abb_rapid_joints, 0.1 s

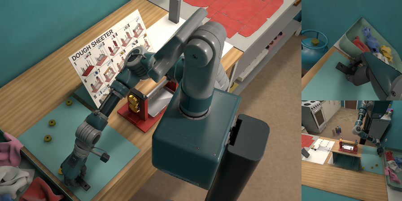R joints 58 24 -103 92 52 -31 8, 427 102 24, 0 0 -100, 29 96 0, 17, tips 15 29 125, 24 61 126, 6 62 126, -10 40 61, -20 39 55. Torso joints 842. Base. Camera -39 460 1220, 25 -55 -80, -91 -41 0
MoveAbsJ [58.3,23.6,-102.6,91.6,52.4,-31.2,8.2], vmax, fine, tool0;
g_MoveTo 17.3;
Set_thumb [15.1,29.3,124.8];
Set_index [24.4,61.5,125.8];
Set_middle [6.2,61.7,125.5];
Set_ring [-9.6,40.0,60.6];
Set_little [-20.5,38.9,55.1];
Set_torso [841.9];
Set_base [0.0,0.0,0.0];

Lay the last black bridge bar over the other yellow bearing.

MoveAbsJ [58.7,24.0,-102.3,92.5,52.3,-31.7,8.5], vmax, fine, tool0;
g_MoveTo 2.6;
Set_thumb [16.8,43.8,120.8];
Set_index [23.1,54.2,123.6];
Set_middle [5.5,54.7,122.5];
Set_ring [-9.7,40.2,58.2];
Set_little [-20.5,38.9,53.4];
Set_base [0.0,-0.2,0.0];
